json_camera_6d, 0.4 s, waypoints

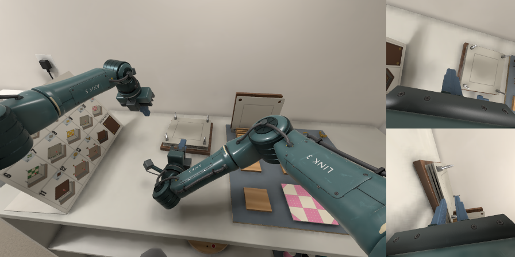R -36 63 629, 16 -54 83, 1 -84 -55, 21. L -180 -62 659, 14 46 87, 99 2 -17, 0. Base. Head -12 38. Camera 493, 0 -79 -61
{"right": {"position": [-0.036, 0.063, 0.629], "rotation": [-0.987, -0.099, 0.125, 0.014, -0.836, -0.549], "gripper": 0.021}, "left": {"position": [-0.180, -0.062, 0.659], "rotation": [0.095, -0.885, 0.455, 0.985, 0.018, -0.171], "gripper": 0.000}, "base": [0.000, 0.000, 0.000], "head": [-0.201, 0.660]}

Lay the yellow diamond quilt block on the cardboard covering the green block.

{"right": {"position": [-0.025, 0.063, 0.620], "rotation": [-0.983, -0.155, 0.094, 0.088, -0.859, -0.505], "gripper": 0.000}, "left": {"position": [-0.176, -0.060, 0.657], "rotation": [0.095, -0.885, 0.455, 0.985, 0.018, -0.171], "gripper": 0.000}, "base": [0.000, 0.000, 0.000], "head": [-0.200, 0.659]}
